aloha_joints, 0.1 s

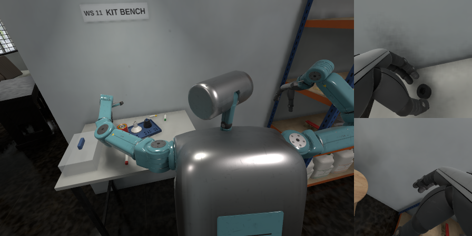R joints 134 89 -62 125 -81 103 -143, 415 -386 223, 0 0 -100, 100 0 0, 96, tips 15 -12 123, 21 106 124, 4 106 125. L joints 98 58 -58 51 51 -71 33, 672 620 32, 0 0 -100, -73 -68 0, 43, tips 15 -18 124, 24 -76 125, 6 -76 126. Torso joints 104. Base. Camera -272 187 616, 85 -3 -53, -6 -100 -4
[1.715, 1.010, -1.019, 0.889, 0.897, -1.247, 0.583, 0.45, 0.015, -0.018, 0.124, 0.024, -0.076, 0.125, 0.006, -0.076, 0.126, 2.347, 1.547, -1.074, 2.179, -1.413, 1.802, -2.493, 1.00, 0.015, -0.012, 0.123, 0.021, 0.106, 0.124, 0.004, 0.106, 0.125, 0.104, 0.000, 0.000, 0.000]

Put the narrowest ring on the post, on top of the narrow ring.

[1.701, 1.009, -1.018, 0.890, 0.897, -1.235, 0.590, 0.45, 0.015, -0.017, 0.124, 0.024, -0.076, 0.125, 0.006, -0.076, 0.126, 2.347, 1.547, -1.074, 2.179, -1.413, 1.801, -2.493, 1.00, 0.015, -0.012, 0.123, 0.021, 0.106, 0.124, 0.004, 0.106, 0.125, 0.104, 0.000, 0.000, 0.000]
